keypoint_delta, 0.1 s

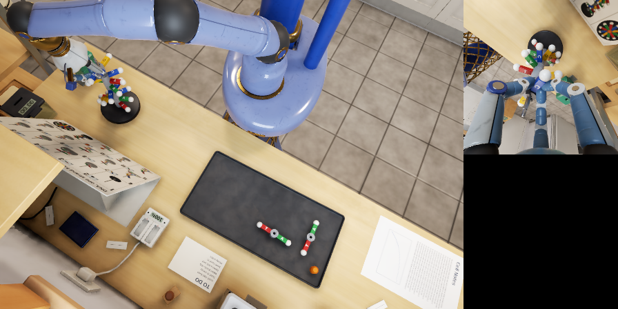R -369 734 548, 13 97 21, -94 5 33, 9, tips 0 -19 144, 7 5 142, -8 6 142. Base. Camera 961, 5 92 38, 100 -6 0

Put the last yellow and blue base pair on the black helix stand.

R500514500492501503508500497t500520488i498487495m501486495 B500500500
